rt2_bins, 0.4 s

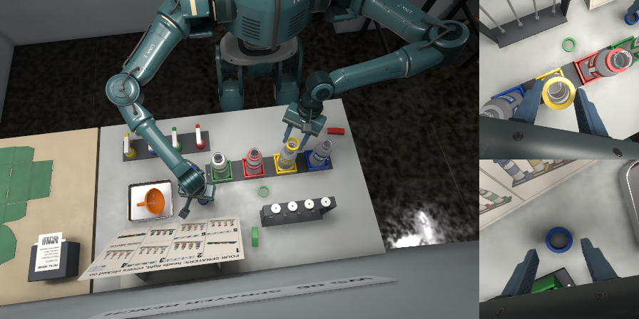R 519 -287 52, 0 0 -100, -26 -97 0, 58. L 422 33 213, 33 -24 -92, -59 -81 0, 42. Base. Camera 749 -167 1021, -34 3 -94, 13 99 -1

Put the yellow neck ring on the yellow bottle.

0 127 130 121 128 128 128 121 129 128 120 128 128 128 166 128 128 128
